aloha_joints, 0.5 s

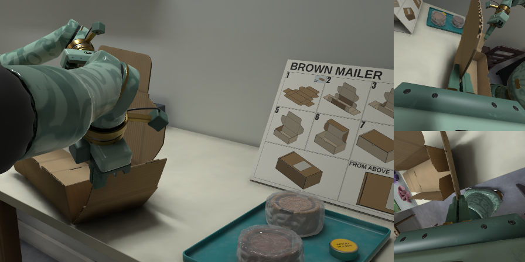R joints 91 69 -89 126 116 -66 64, 417 -182 903, 6 53 -84, 13 -84 -52, 2. L joints 56 44 -31 97 136 -92 -15, 530 160 983, 5 -87 -50, -98 -14 16, 3. Torso joints 255. Base. Camera 219 -890 1196, 46 84 -28, 88 -47 0
[0.974, 0.774, -0.536, 1.686, 2.371, -1.611, -0.257, 0.02, 1.582, 1.199, -1.556, 2.207, 2.020, -1.150, 1.116, 0.02, 0.255, 0.000, 0.000, 0.000]

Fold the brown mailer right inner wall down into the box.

[0.965, 0.772, -0.535, 1.685, 2.359, -1.605, -0.263, 0.00, 1.795, 0.942, -1.648, 2.280, 1.935, -1.442, 1.614, 0.00, 0.258, 0.000, 0.000, 0.000]
